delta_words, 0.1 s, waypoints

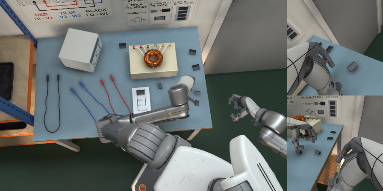R 385 1290 333, -58 82 -4, -7 0 100, 27, tips 15 21 122, 17 81 123, 7 47 80, -11 43 71. L 201 1341 448, 10 99 -4, -37 1 -93, 26, tips 15 -22 122, 17 -80 124, 7 -47 80, -11 -43 71. Base. Camera 1382, -2 95 30, 100 2 0

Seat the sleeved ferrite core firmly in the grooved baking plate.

R left 1 away 1 close 1t500501500i500499500m500500500r500500499 L left 77 up 7 near 2 cw 28 open 1t500501500i500499500m500500501r500500501 B500500500
